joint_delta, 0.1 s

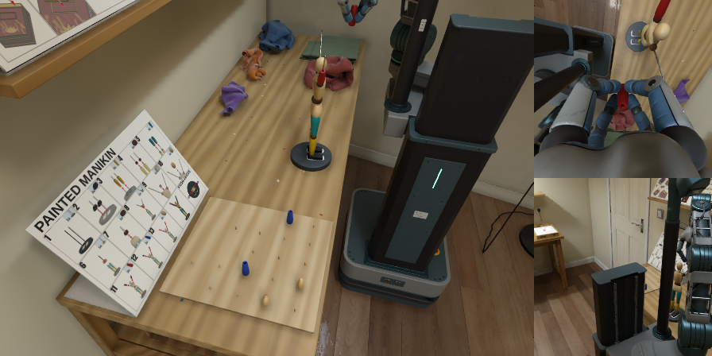R joints -68 -74 7 62 7 110 78, -134 354 437, -5 -2 -100, 54 84 -4, 16, tips 0 -17 157, 17 0 158, 0 18 157, -18 0 157. Torso joints 591. Base. Camera -1165 309 758, 70 20 -68, 27 -96 0

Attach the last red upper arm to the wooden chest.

R518496515483619482373485t500502499i494501497m500496498r505501498 B500500500
